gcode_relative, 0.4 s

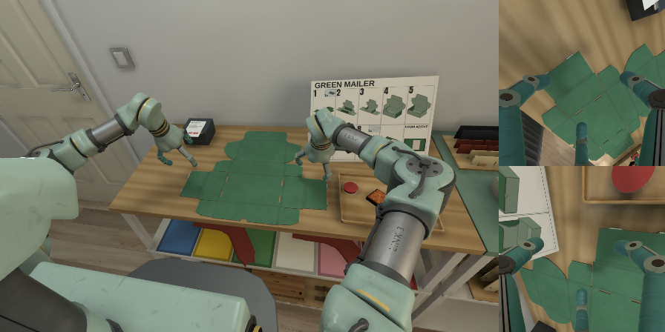R 684 -221 880, 37 1 -93, -81 49 -32, 102, tips 0 -65 147, 49 28 147, -49 28 147. L 617 235 942, 29 -8 -95, 96 -2 29, 101, tips 0 65 147, 48 -27 147, -48 -28 147. Base. Camera 17 -189 1506, 69 22 -69, 20 -97 -11

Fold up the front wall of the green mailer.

T1 G91 G1 X21.8 Y-0.9 Z-28.4 A0.0 B0.0 C0.0 S70.3
T1 M100 (thumb) 0.0 11.9 0.0
T1 M100 (index) -12.2 -6.9 0.0
T1 M100 (middle) 12.2 -6.9 0.0
T2 G91 G1 X24.1 Y-6.1 Z-25.4 A-5.0 B-1.9 C23.2 S69.4
T2 M100 (thumb) 0.0 -11.5 0.0
T2 M100 (index) -11.7 6.9 0.0
T2 M100 (middle) 11.8 7.1 0.0
